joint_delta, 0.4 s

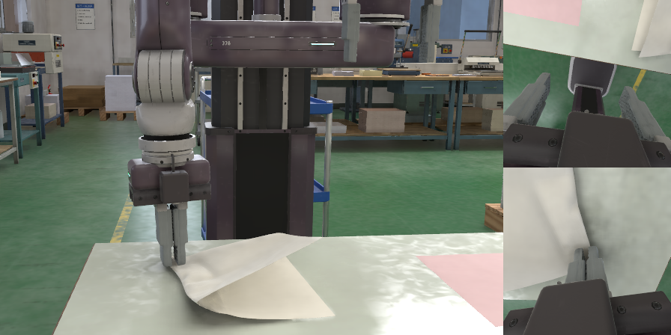R joints 0 58 26 83 7 13 -18, 452 -185 816, -1 3 -100, 19 -98 -3, 6. L joints -14 17 17 111 0 36 14, 401 103 1070, 0 0 -100, 0 -100 0, 94. Torso joints 804. Camera 1182 -167 1073, -97 11 -20, 11 99 1

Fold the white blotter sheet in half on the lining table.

R498510499491500499503498 L500502500498500501500500
